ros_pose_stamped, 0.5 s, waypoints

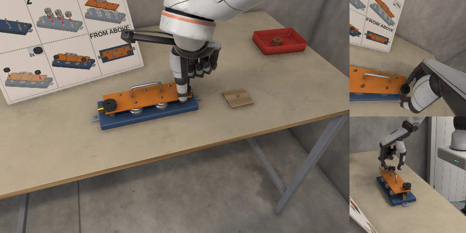R 620 143 75, 0 0 -100, 86 -51 0, 26, tips 22 33 177, 22 100 178, 9 62 105, -14 57 94, -30 55 84. Camera 139 359 507, 65 -25 -72, -36 -93 0
pose: {position: {x: 0.6202, y: 0.1429, z: 0.0747}, orientation: {x: 0.869, y: 0.494, z: -0.003, w: 0.001}}
gripper: {position: 0.0261}
thumb: {thumb_x: 0.0218, thumb_y: 0.0333, thumb_z: 0.1767}
index: {index_x: 0.0218, index_y: 0.0997, index_z: 0.1778}
middle: {middle_x: 0.0089, middle_y: 0.0616, middle_z: 0.1050}
ring: {ring_x: -0.0138, ring_y: 0.0572, ring_z: 0.0940}
little: {little_x: -0.0304, little_y: 0.0554, little_z: 0.0843}

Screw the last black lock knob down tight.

pose: {position: {x: 0.6213, y: 0.1418, z: 0.0746}, orientation: {x: 0.743, y: 0.669, z: 0.001, w: 0.000}}
gripper: {position: 0.0258}
thumb: {thumb_x: 0.0217, thumb_y: 0.0334, thumb_z: 0.1767}
index: {index_x: 0.0217, index_y: 0.0992, index_z: 0.1777}
middle: {middle_x: 0.0084, middle_y: 0.0619, middle_z: 0.1044}
ring: {ring_x: -0.0139, ring_y: 0.0572, ring_z: 0.0935}
little: {little_x: -0.0303, little_y: 0.0555, little_z: 0.0841}
